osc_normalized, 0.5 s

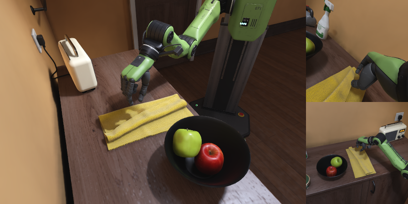R 763 -332 104, 25 -3 -97, 89 -40 24, 13, tips 16 27 124, 15 67 125, 6 43 74, -10 40 66. Camera 1157 -123 484, -70 -27 -66, -34 94 -2

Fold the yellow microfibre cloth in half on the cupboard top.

[-0.526, 0.374, 0.023, 0.121, 0.296, 0.023, 0.73, 0.000, 0.000, 0.000, 0.000, 0.000, 0.000, 0.000, 0.000, 0.000, 0.000, 0.000, 0.000]
